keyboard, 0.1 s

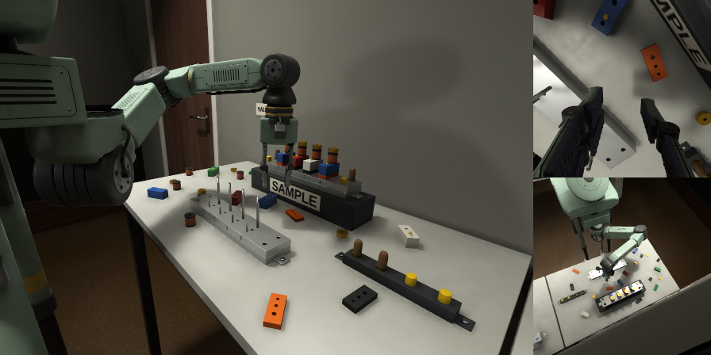R 27 207 614, -1 100 0, 100 1 0, 40. Base. Camera 1175, 0 32 95, 100 -1 0

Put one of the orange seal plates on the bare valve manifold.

> d15 f17 w4 q6
